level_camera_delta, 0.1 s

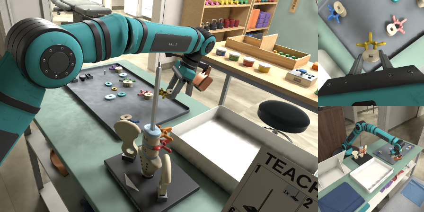R 94 430 826, -37 93 -10, -24 1 97, 45. Camera 1268, 5 52 85, 99 -10 0

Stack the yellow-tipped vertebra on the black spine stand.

R493435462500538498490
